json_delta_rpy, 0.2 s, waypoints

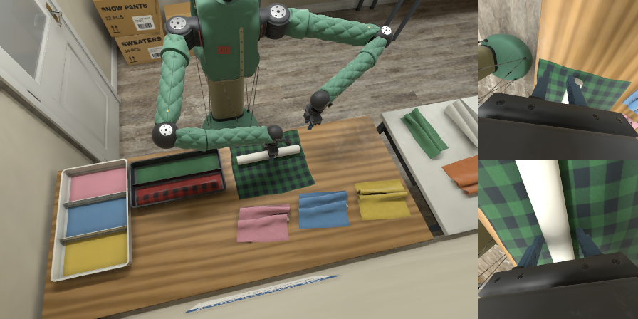R 621 117 38, 0 0 -100, 100 1 0, 66. L 540 347 138, 0 0 -100, 100 1 0, 34. Base. Camera 1195 -181 1272, -42 9 -90, 20 98 1

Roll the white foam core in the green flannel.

{"right": {"position": {"x": -1.0, "y": -0.3, "z": 18.8}, "rotation": {"roll": -0.1, "pitch": 0.1, "yaw": -0.4}}, "left": {"position": {"x": -0.2, "y": 0.0, "z": 0.1}, "rotation": {"roll": 0.1, "pitch": 0.0, "yaw": 0.0}}, "base": {"forward": 0.0, "left": -0.1, "turn_left": 0.0}}
